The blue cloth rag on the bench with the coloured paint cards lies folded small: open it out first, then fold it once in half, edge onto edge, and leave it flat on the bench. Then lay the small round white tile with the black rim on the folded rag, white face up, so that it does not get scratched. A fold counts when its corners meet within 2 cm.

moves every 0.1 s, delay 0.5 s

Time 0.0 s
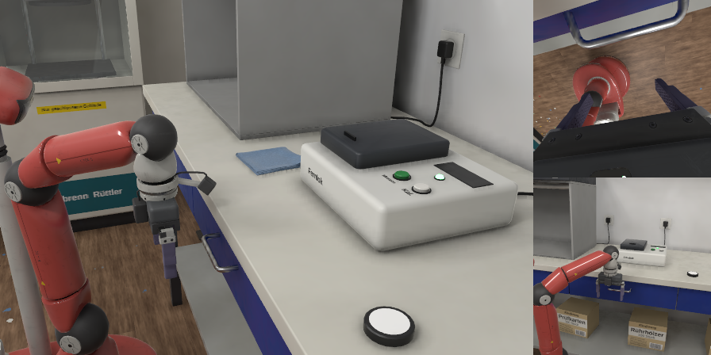C523 R454623452500600500534500406110e383600487

hold
R500498500
R500492500e500492500
R500484500e500483500
R500477499e500477500
R500472500e502477499
R500472500e503477499
R501477500e501478500
R500478499e500478500
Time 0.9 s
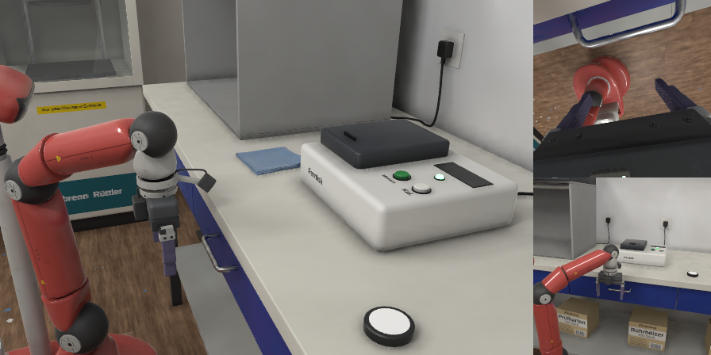C523 R454621452500600500534500406110e383599487

R500479499e500478500
R500478500e500478500
R500479500e500478500
R500479500e500478500
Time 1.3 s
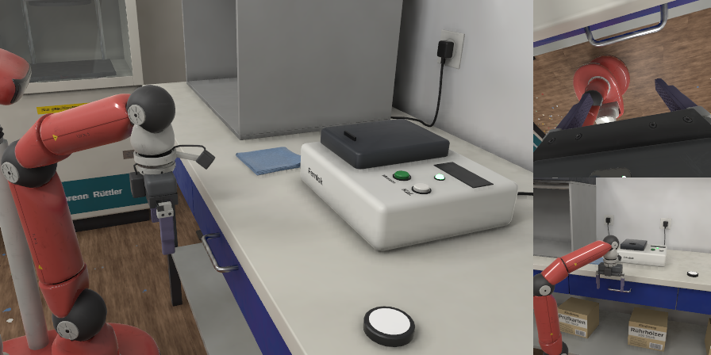C523 R454610452500600500534500406110e384590487

R500483499e498478501
R500490500e497484501
hold
R500500500
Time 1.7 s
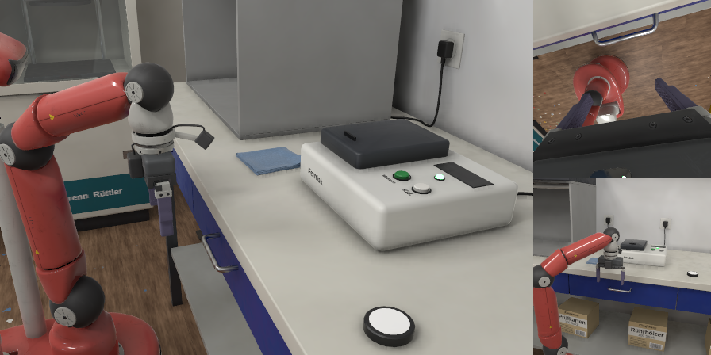C523 R454601452500600500534500406110e384581487

hold
hold
R501498500500500500494
R503490501500500499500
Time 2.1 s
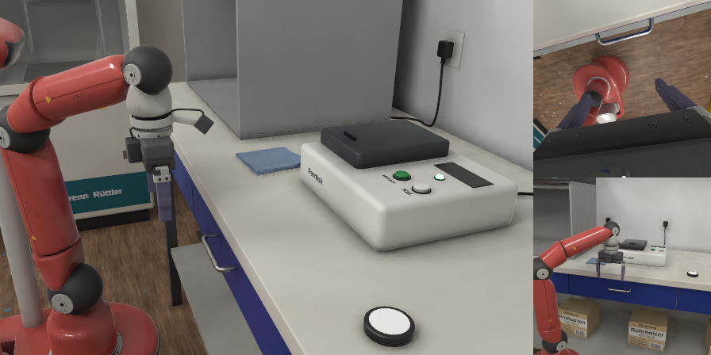C523 R454595452500600500534500406110e383572487

R506481504499499498491
R515479515499499497500
R525482528500499498494
R532489539501498498500
R535496544501498498495
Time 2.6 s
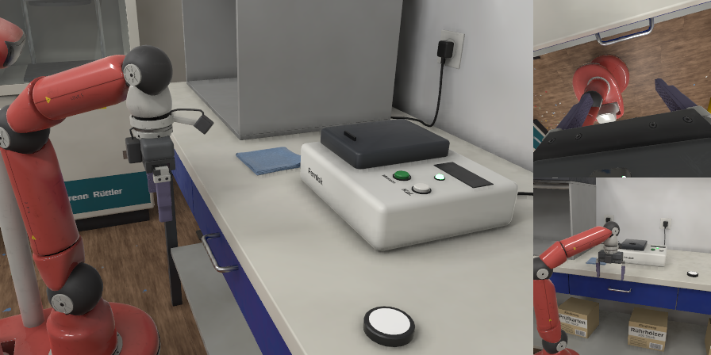C523 R454595452500600500534500406105e383572487

R536499547
R536500547502499499494
R535499546502498498500
R535499546502498498494
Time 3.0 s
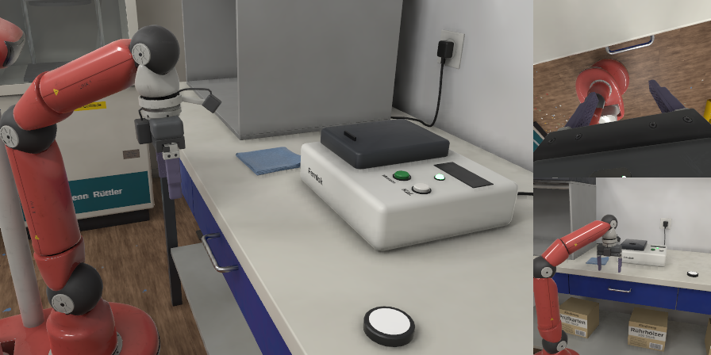C523 R460588459503600499535498407090e388572487

R536499546502499498500
R535499545502499498495
R534499544502498498500
R531499541
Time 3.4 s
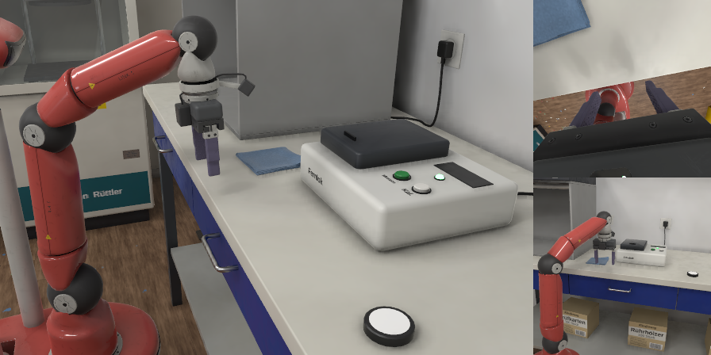C523 R473587475505600500537498407079e397572487

R524499531501499499500
R516499521
R507499510501500498500
R502499503501500499497
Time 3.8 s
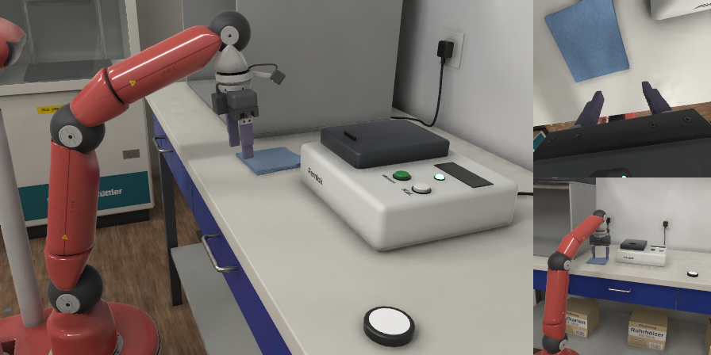C523 R490586497507600502539499408068e411573489

hold
hold
R500500499
hold
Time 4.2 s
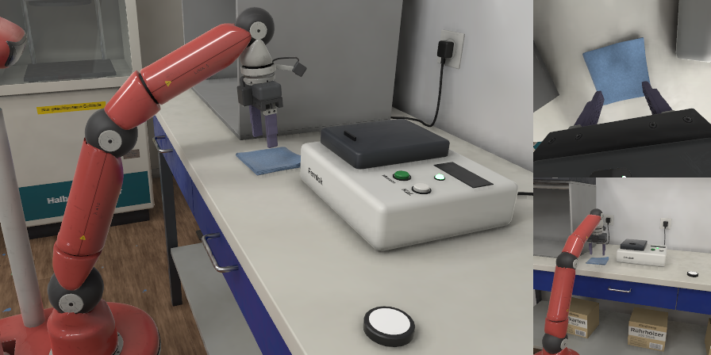C523 R500586510509600503541500409068e425576493

hold
hold
hold
hold
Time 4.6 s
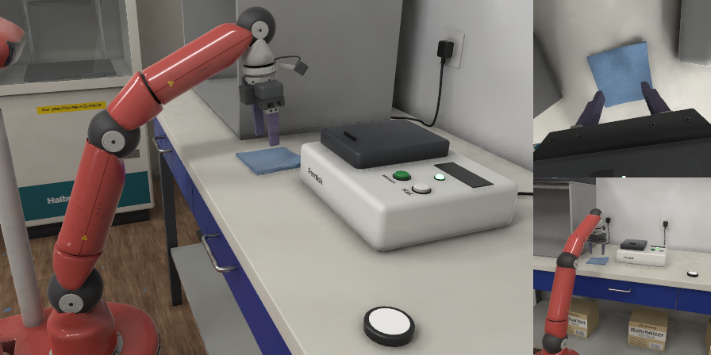C523 R501586511509599504541500409065e425577494

R499499498
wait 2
R499499499
hold
R500501499
R502509499499500503500
R505517499498500505500
R507522500497501506500
R506522500497501506500
R503517499
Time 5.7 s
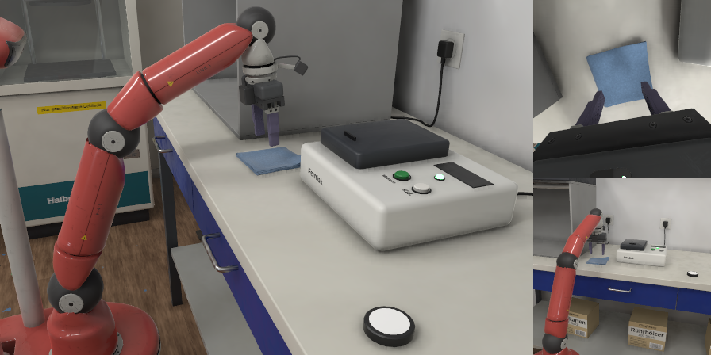C523 R501586511509599504541500409065e425577493

R500512497
R494505493
R489502489500501500500
R483502482500502501500
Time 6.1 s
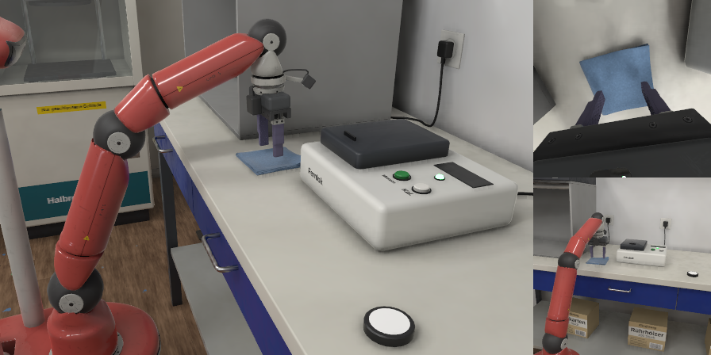C523 R503593511503600501540500408065e427578494

R478501477500502501500
R476501474500502500500
R476501474500502500500
R476501475501503501500
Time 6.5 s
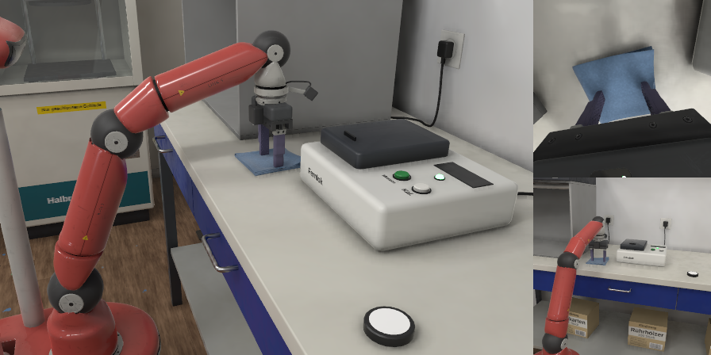C523 R503597510501600500540500408065e426577494

R477501476
R482498481500502500500
R488495487500501500490
R495491491
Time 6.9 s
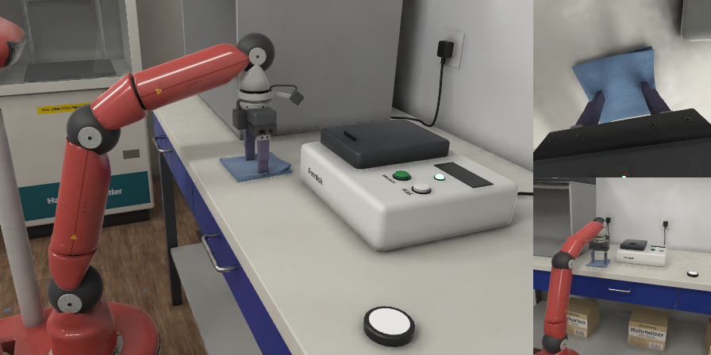C523 R494598501501600500537499407065e416574491

R500487491500500501478
R503487488
R505489486500500500487
R504491487
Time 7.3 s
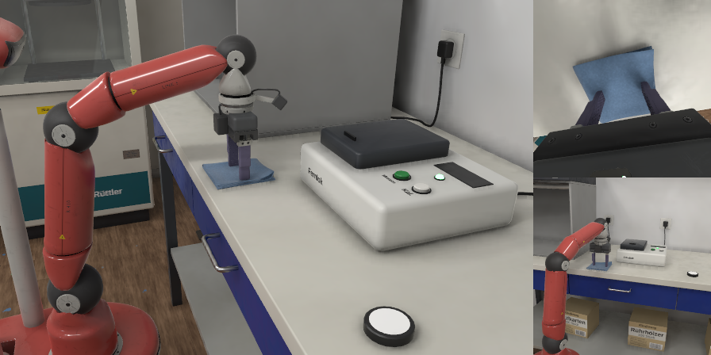C523 R486597493501600500535500406065e406572489

R502494491
R500497495
hold
hold
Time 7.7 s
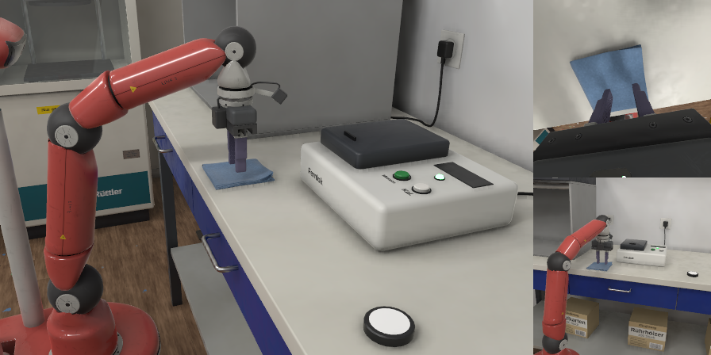C523 R486592489500600500534500406030e408572488

hold
R502506499
R504512499
R504514499
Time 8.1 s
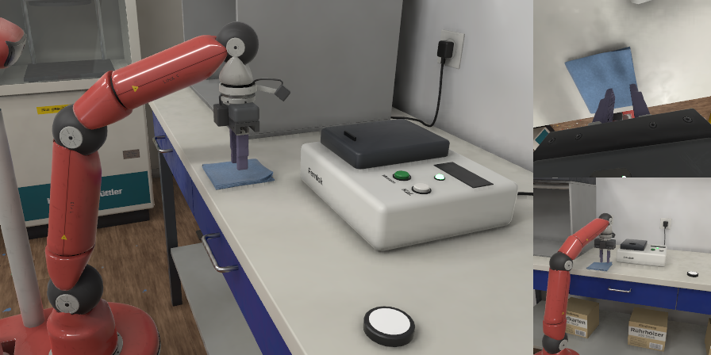C523 R487591486500600500535500406028e411573488

R502511499
R501509499
R500507499
R499504499
hold
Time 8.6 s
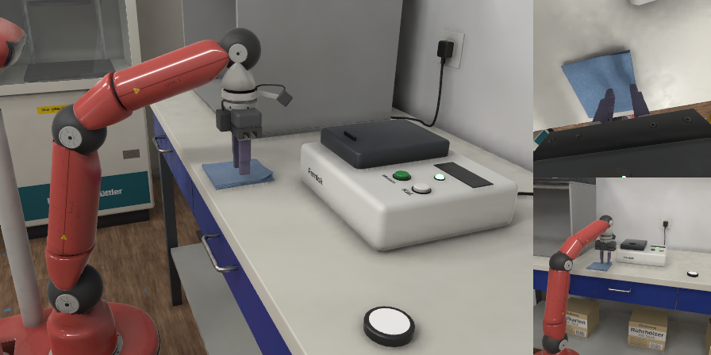C523 R489594486500600500535500406028e410573488

hold
R500501500500500500497
R499500500
R499500501500500500497
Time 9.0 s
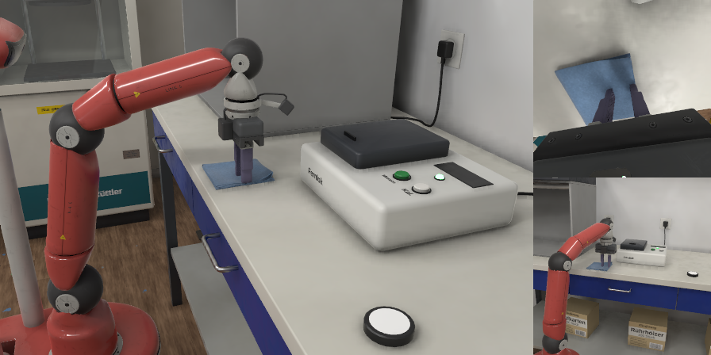C523 R489597486500600500535500406028e409573488

hold
R499501501501500500497
R499500501
R499500501500500500497
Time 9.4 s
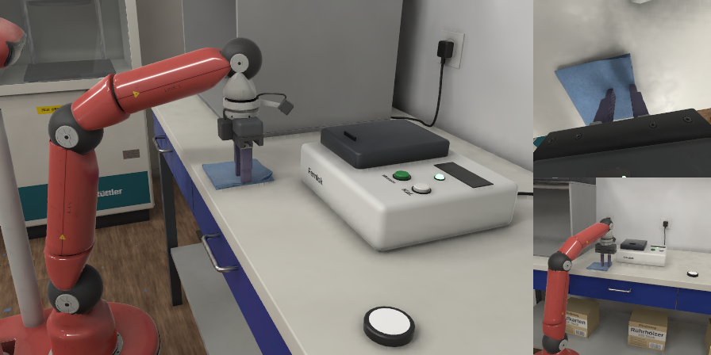C523 R489597486500600500535500406025e409573488

R499501501
R498500501500500500497
R499500501
R499500501501500501497
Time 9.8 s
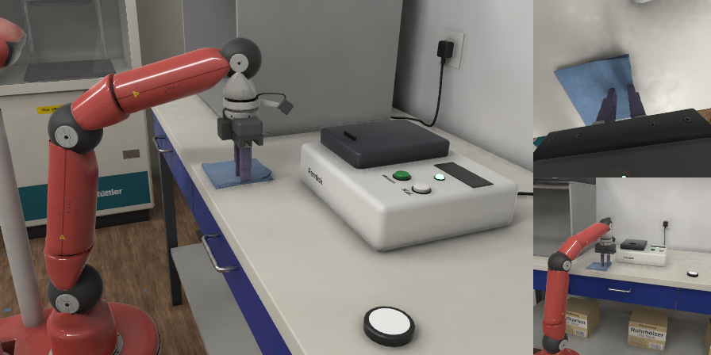C523 R489597486500600500534500406021e409573488

hold
R499501499500500500497
hold
R499500500500500500497
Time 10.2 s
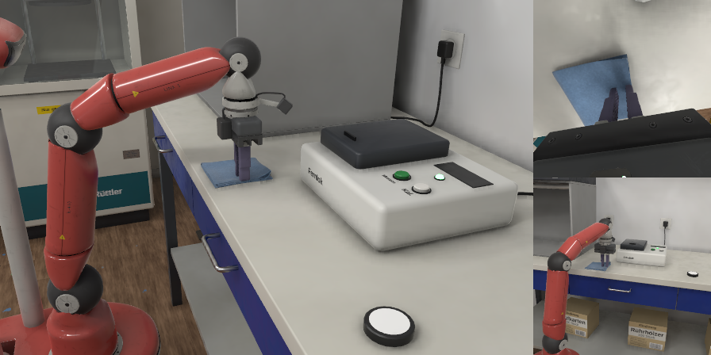C523 R489597487500600500534500406015e408572488

hold
hold
hold
hold
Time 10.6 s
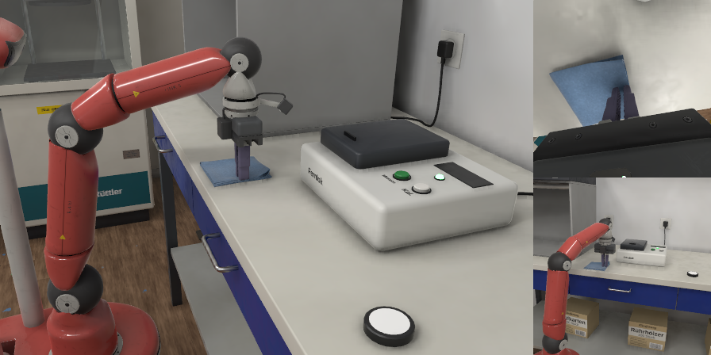C523 R489597487500600500534500406008e409573488

R502500493
R503500488
R504500486
R502497489500500500510
R500494495
R497491501500500499521
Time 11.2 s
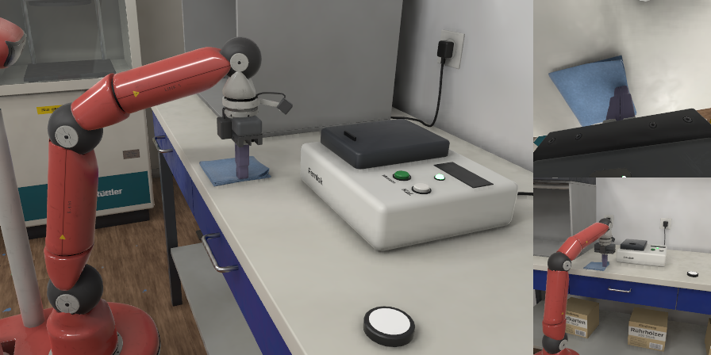C523 R489597487500600500535500406000e409573488

R495492506
R494495507
hold
R498499501
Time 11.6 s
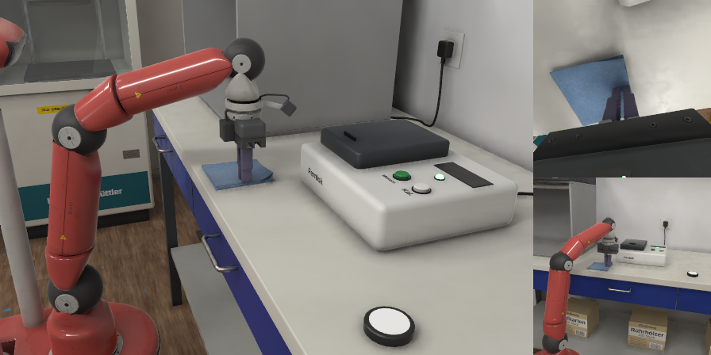C523 R490597483500600500535500406010e411573488

hold
hold
R499503498
R500506498
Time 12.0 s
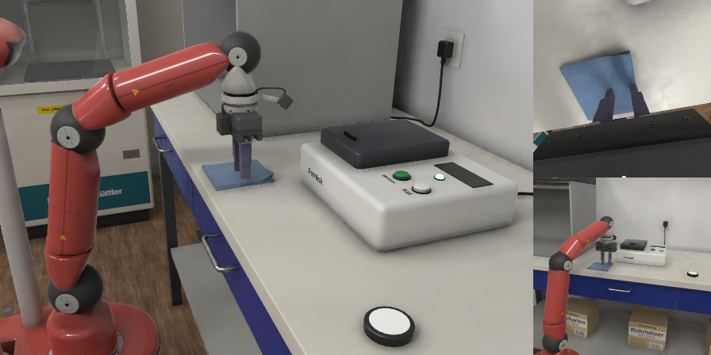C523 R488594485500600500535500406028e410573488

R500507498
R499506499
R499504499
R499501499500500500497
R499500500
R499500500500500500497
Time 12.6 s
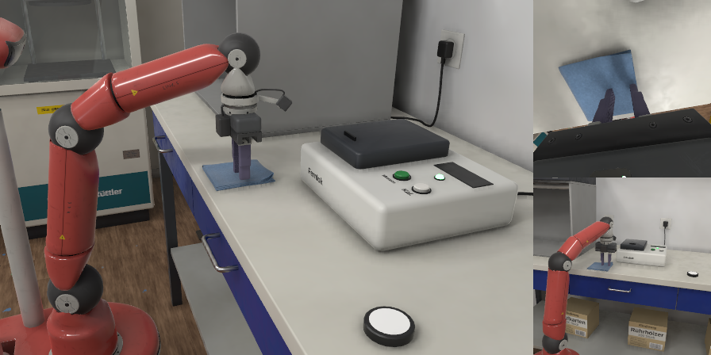C523 R488596485500600500535500406028e409573488

R499500501
R499500501500500500497
R499500502
R499500501500500500497
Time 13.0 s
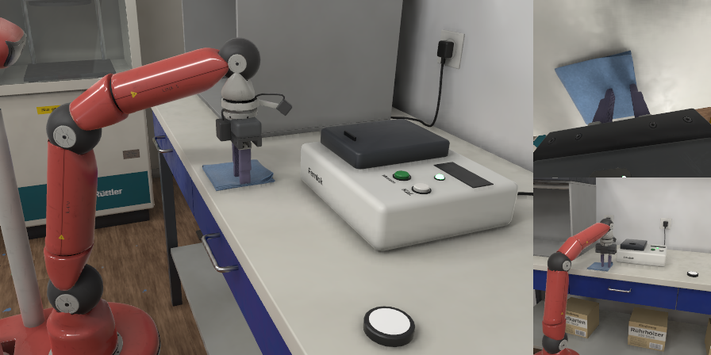C523 R488597485500600500535500406026e408572488

R498500501
R498500501500500500497
hold
R499500501501500500497
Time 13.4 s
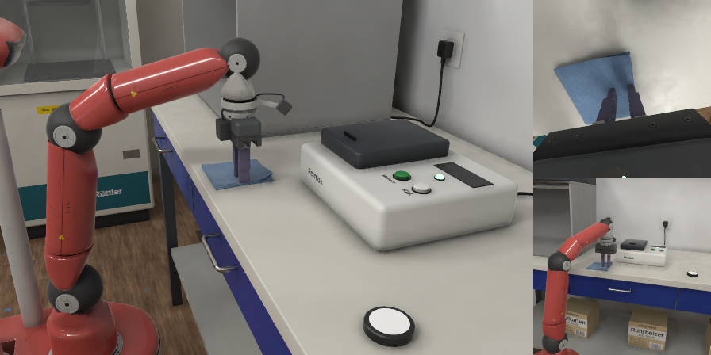C523 R488597485500600500535499406020e408572488

hold
R499500500500500500497
hold
R499500500500500500497
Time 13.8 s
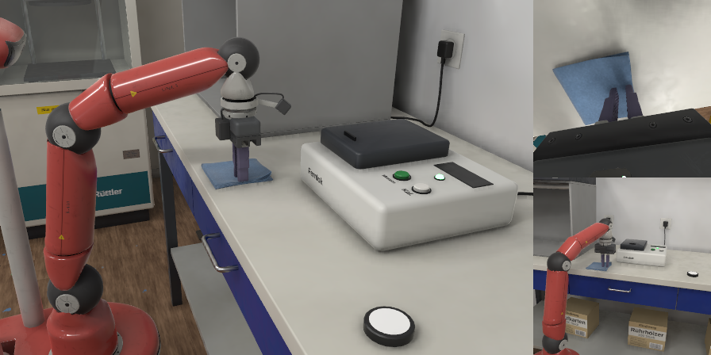C523 R488597486500600499534499406015e408572488

hold
hold
hold
hold
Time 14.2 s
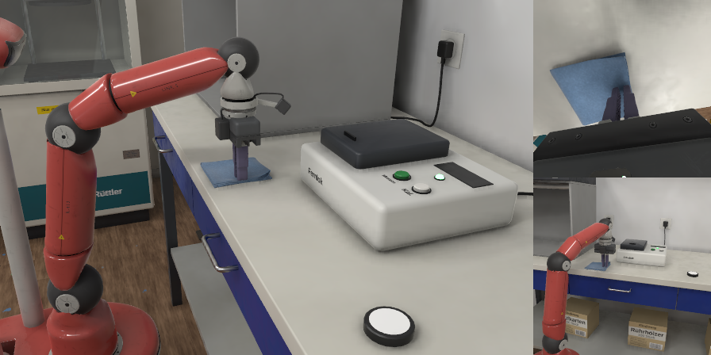C523 R488597486500600500534500406008e408572488

R501500496
R502500492
R503500489
R503500489
R503500491
R502500493500500500510
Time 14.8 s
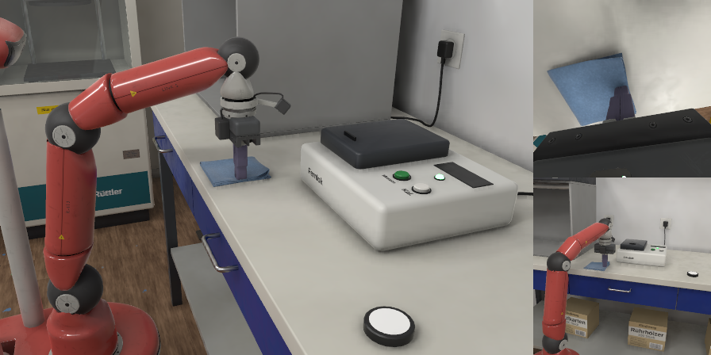C523 R488597486500600499534499406000e407572488

R501496496
R499493498500500500526
R498492500
R497494501500500500520
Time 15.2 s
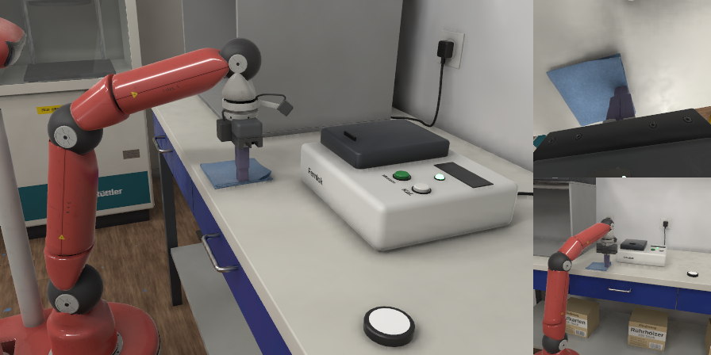C523 R489597483500600500534500406000e409573488

R498498501
R498501500
R498504500
R499505500
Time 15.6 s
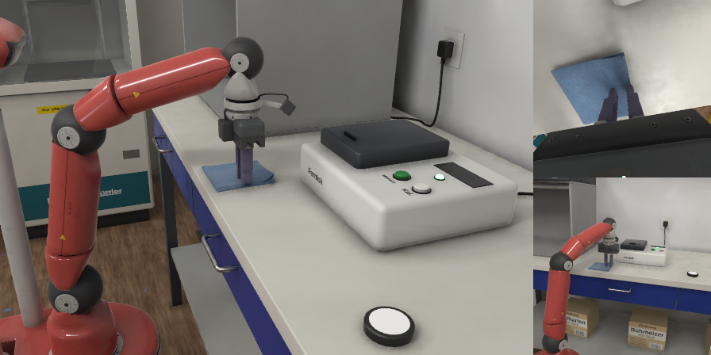C523 R490596481500600500534500406024e410573487

R499505500
R499504499
R499502499
R499501499500500500497
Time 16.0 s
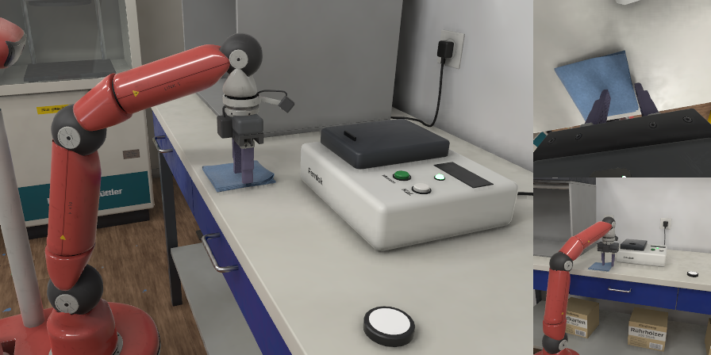C523 R489595482500600500534500406044e410573487

R499500500
R499500501500500500497
R498500502
R498500502500500500497
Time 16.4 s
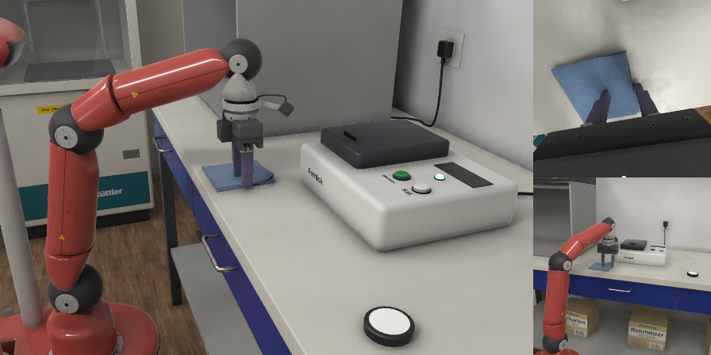C523 R489597482500600500534500406044e409573487

R498500502
R499500502500500500497
R498499503
R498500502500500500497
